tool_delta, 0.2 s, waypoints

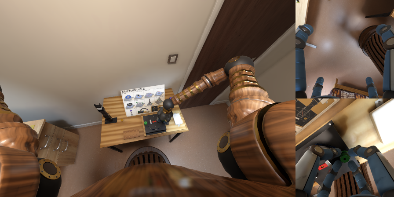R 149 887 347, 0 100 0, 39 0 -92, 32, tips 0 -26 179, 26 0 179, 0 26 179, -25 0 179. L -661 567 -195, 1 100 0, 19 -1 98, 195, tips 0 110 179, 110 0 179, 0 -110 179, -110 0 179. Base. Camera 987, 0 84 55, 100 0 0

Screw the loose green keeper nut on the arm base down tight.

R500500500500500501498t500502500i498500500m500498500r502500500 L500500500 B500500500
